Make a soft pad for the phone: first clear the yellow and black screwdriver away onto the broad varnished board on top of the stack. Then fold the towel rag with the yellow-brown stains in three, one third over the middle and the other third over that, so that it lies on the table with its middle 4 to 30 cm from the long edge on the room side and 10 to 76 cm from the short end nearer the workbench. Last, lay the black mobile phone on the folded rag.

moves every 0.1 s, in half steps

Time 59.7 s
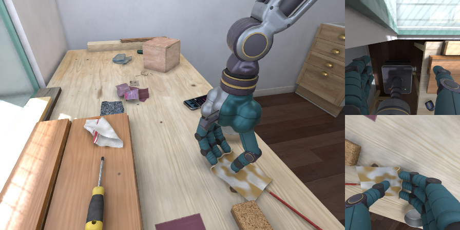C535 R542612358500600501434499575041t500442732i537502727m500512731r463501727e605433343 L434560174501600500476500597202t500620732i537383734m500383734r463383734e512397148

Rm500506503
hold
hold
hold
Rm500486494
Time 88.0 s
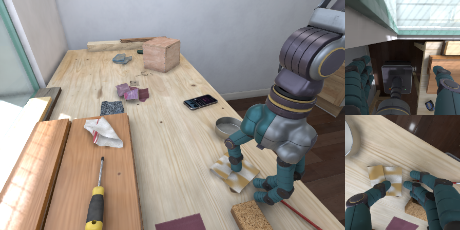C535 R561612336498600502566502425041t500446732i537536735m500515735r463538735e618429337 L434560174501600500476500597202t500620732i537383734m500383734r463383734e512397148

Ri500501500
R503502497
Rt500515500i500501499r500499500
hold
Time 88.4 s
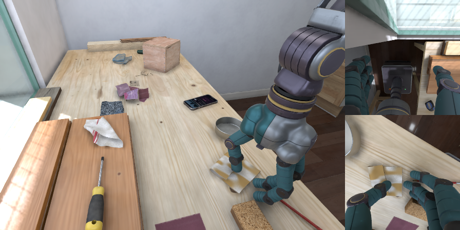C535 R560612337498600502566503425036t500451732i537536734m500515735r463537735e618429337 L434560173501600500476500597202t500620732i537383734m500383734r463383734e512397148

hold
hold
hold
Ri500499500
R503502497
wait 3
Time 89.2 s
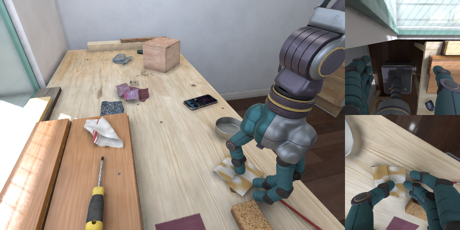C535 R560612337498600502566503425028t500459732i537536734m500515735r463536735e618429337 L434560173501600500476500597202t500620732i537383734m500383734r463383734e512397148

Rm500488495
hold
Rm500490495
Rm500495496
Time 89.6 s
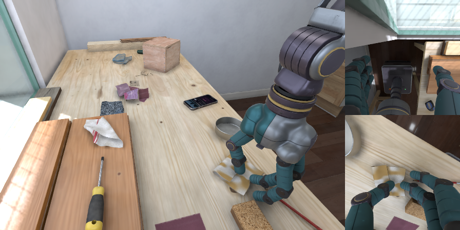C535 R560612337498600502566503425016t500459732i537536734m500503729r463536735e618429337 L434560173501600500476500597202t500620732i537383734m500383734r463383734e512397148

Rm500496496
Rm500496496
hold
hold
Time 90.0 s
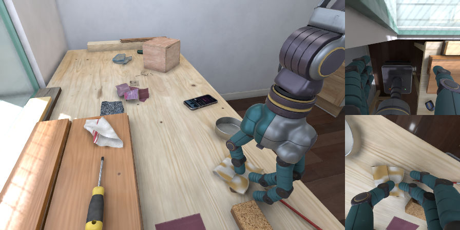C535 R560612337498600502566503425012t500459732i537536734m500499725r463536735e618429337 L434560173501600500476500597202t500620732i537383734m500383734r463383734e512397148

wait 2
R503498497497502497500
R503496497495502495500e491504506
R503496497
hold
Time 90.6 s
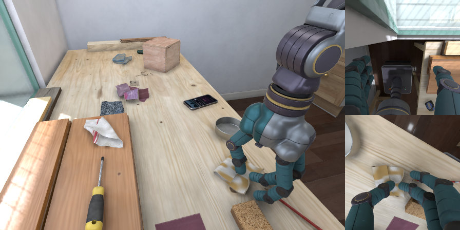C535 R561611336500600500565500424011t500460732i537536734m500499725r463536735e618428337 L434560174501600500476500597202t500620732i537383734m500383734r463383734e512397148

hold
hold
R501498498i500491500r500492501
Rr500490499
Ri500490499r500489498
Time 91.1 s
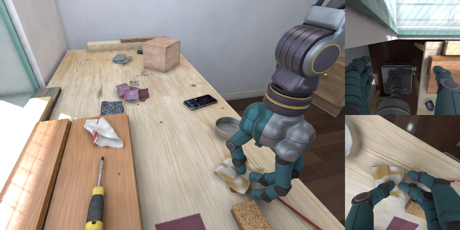C535 R561611336500600500565500424011t500460732i537528734m500499725r463528734e618428337 L434560174501600500476500597202t500620732i537383734m500383734r463383734e512397148

Ri500490498r500488497
Ri500489498r500489498
Ri500490498r500490498
Ri500490498r500490498
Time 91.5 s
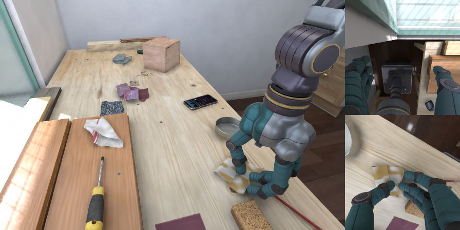C535 R561611336500600500565500424011t500460732i537517732m500499725r463517732e618428337 L434560174501600500476500597202t500620732i537383734m500383734r463383734e512397148

Ri500490498r500490498
Ri500490498r500490498
Ri500493498
hold
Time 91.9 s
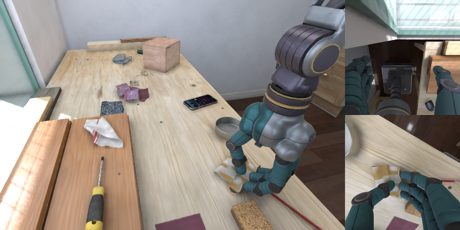C535 R561611336500600500565500424011t500460732i537506730m500499725r463505729e618428337 L434560174501600500476500597202t500620732i537383734m500383734r463383734e512397148

hold
hold
Rm500514507
hold
Rm500513506
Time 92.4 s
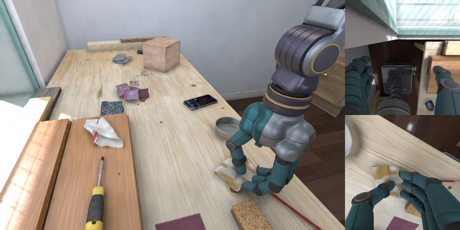C535 R561611336500600500565500424022t500460732i537505729m500511731r463504729e618428337 L434560174501600500476500597202t500620732i537383734m500383734r463383734e512397148

Rm500509504
Rm500506503
hold
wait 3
Rm500486494
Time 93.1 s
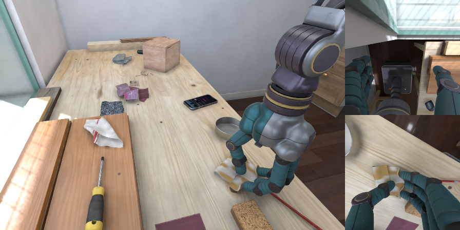C535 R561611336500600500565500424029t500460732i537505729m500518734r463504729e618428337 L434560174501600500476500597202t500620732i537383734m500383734r463383734e512397148

hold
Rm500486494
Rm500490494
Rm500492495
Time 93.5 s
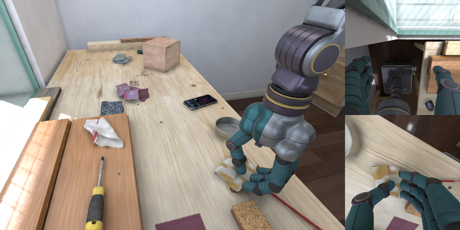C535 R561611336500600500565500424013t500460732i537505729m500501727r463504729e618428337 L434560174501600500476500597202t500620732i537383734m500383734r463383734e512397148

Rm500494495
Rm500496496
Rm500497497
Rm500498498
hold
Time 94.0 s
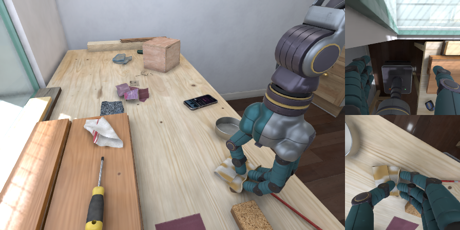C535 R561611336500600500565500424006t500460732i537505729m500494721r463504729e618428337 L434560174501600500476500597202t500620732i537383734m500383734r463383734e512397148

hold
R501502498
R503504497
hold
R503502497
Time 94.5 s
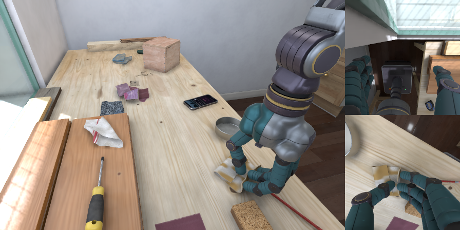C535 R561611336500600500565500424005t500460732i537505729m500494720r463504729e618429337 L434560173501600500476500597202t500620732i537383734m500383734r463383734e512397148

hold
hold
Rt500508500m500513507
hold
Rm500513507
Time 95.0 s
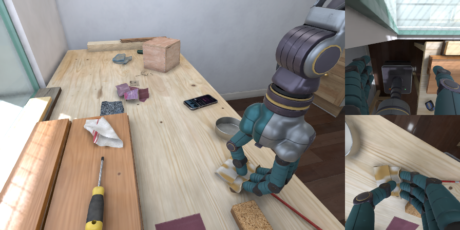C535 R560611336500600500565501424010t500465732i537505729m500503726r463504729e618429337 L434560173501600500476500597202t500620732i537383734m500383734r463383734e512397148

Rm500510505
Rm500508505
Rm500506504
Rm500505504
Rm500504503
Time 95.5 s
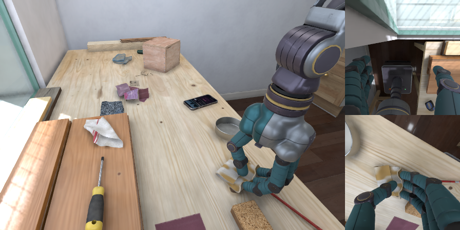C535 R560611336500600500565500424021t500467732i537505729m500516734r463504729e618429337 L434560173501600500476500597202t500620732i537383734m500383734r463383734e512397148

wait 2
Rm500498500
Rm500486494
Rm500486494
Rm500487494
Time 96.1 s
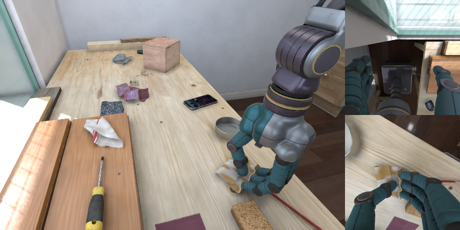C535 R560611336500600500565500424011t500467732i537505729m500507730r463504729e618429337 L434560173501600500476500597202t500620732i537383734m500383734r463383734e512397148

Rm500491495
Rm500493496
Rm500495496
Rm500497496
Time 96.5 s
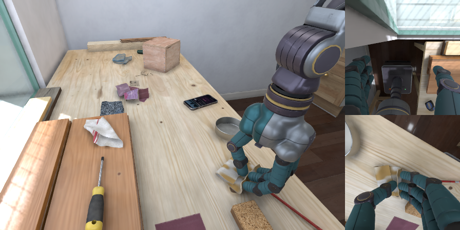C535 R560611336500600500565500424001t500467732i537505729m500496723r463504729e618429337 L434560173501600500476500597202t500620732i537383734m500383734r463383734e512397148

Rm500497497
Rm500497496
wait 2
Ri500497497r500497497
Ri500492495m500494494r500493495
Ri500492494r500493495
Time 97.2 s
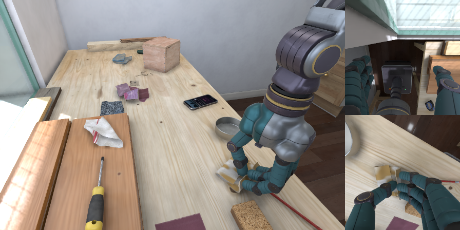C535 R560611336500600500565500424000t500467732i537501726m500493719r463501726e618429337 L434560173501600500476500597202t500620732i537383734m500383734r463383734e512397148

Ri500493495m500494494r500494495
Ri500495496m500494495r500496496
hold
Rr500498498
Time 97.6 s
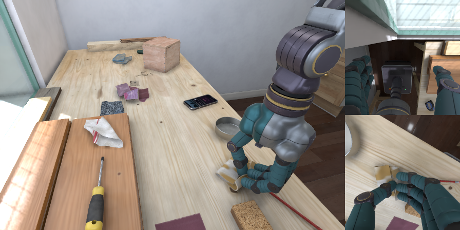C535 R560611336500600500565500424000t500467732i537494721m500492717r463495721e618429337 L434560173501600500476500597202t500620732i537383734m500383734r463383734e512397148

Ri500500499
Rt500502500
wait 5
R502496500
R500492502
R497488505
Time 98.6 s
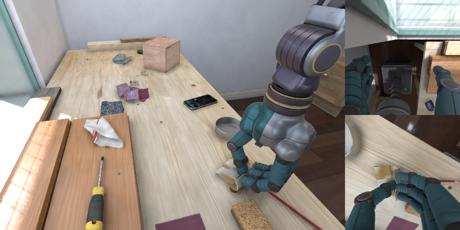C535 R560611337500600500565500424000t500466732i537494720m500492716r463494720e618428337 L434560174501600500476500597202t500620732i537383734m500383734r463383734e512397148

R494486508
R490486511
R489488513
R487490515
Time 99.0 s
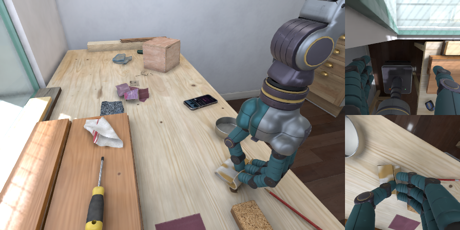C535 R558609339500600500565499424000t500466732i537494720m500491716r463494720e615426337 L434560173501600500476500597202t500620732i537383734m500383734r463383734e512397148

R488492517
R488494517
R486496518
R486498518
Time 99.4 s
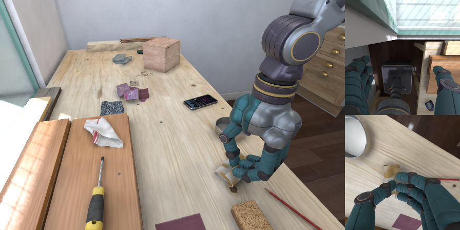C535 R555608343501600499565499424000t500466732i537494720m500491716r463494720e613426338 L434560174501600500476500597202t500620732i537383734m500383734r463383734e512397148

R487498515
R492496508
hold
R502496500
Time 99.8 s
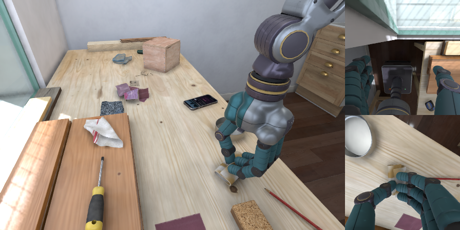C535 R553608345501600499565499424000t500466732i537494720m500491716r463494720e612427338 L434560174501600500476500597202t500620732i537383734m500383734r463383734e512397148

hold
hold
hold
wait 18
R499496502
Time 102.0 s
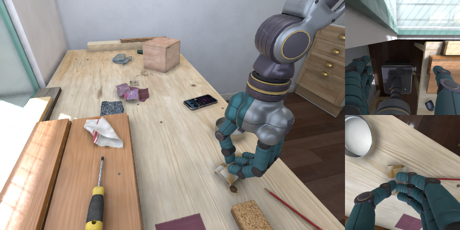C535 R553608345500600500565499424000t500466732i537494720m500491716r463494720e612427338 L434560174501600500476500597202t500620732i537383734m500383734r463383734e512397148

R494496508
R492496510
R492498510
hold
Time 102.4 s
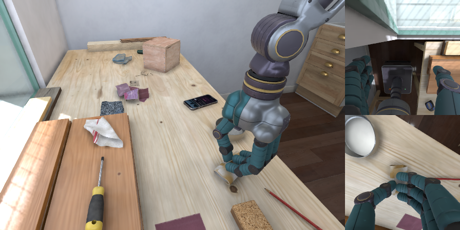C535 R552608346501600499565499424000t500466732i537494720m500491716r463494720e611427339 L434560174501600500476500597202t500620732i537383734m500383734r463383734e512397148

hold
hold
hold
hold
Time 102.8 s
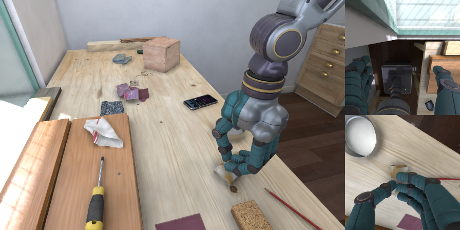C535 R551608347500600500565499424000t500466732i537494720m500491716r463494720e611428339 L434560174501600500476500597202t500620732i537383734m500383734r463383734e512397148

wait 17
Rt500484500i500495495m500498499r500495495
Rt500477503
Rt500477503
Rt500477501i500499499
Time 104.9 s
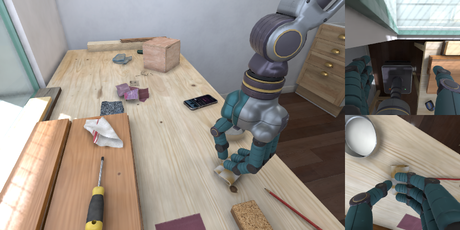C535 R551608347500600500565499424011t500450734i537490715m500489715r463490716e611428339 L434560174501600500476500597202t500620732i537383734m500383734r463383734e512397148

Rt500479501
Rt500483501
Rt500488501
Rt500490501
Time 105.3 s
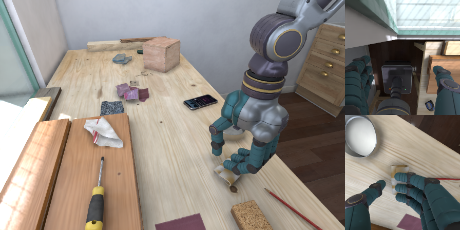C535 R551608347500600500565499424034t500427736i537489715m500489715r463489715e611428339 L434560174501600500476500597202t500620732i537383734m500383734r463383734e512397148

Rt500491501
Rt500492501
Rt500492500
Rt500492500
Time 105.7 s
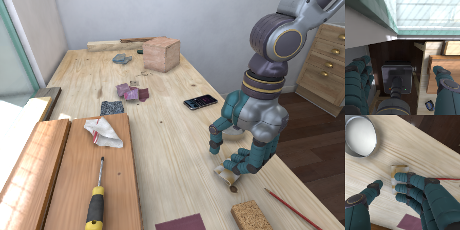C535 R551608347500600500565499424045t500416737i537489715m500489715r463489715e611428339 L434560174501600500476500597202t500620732i537383734m500383734r463383734e512397148

Rt500492500
R500486500t500493500
R497466505t500493500e491474490
R497448519t500493500e491460482
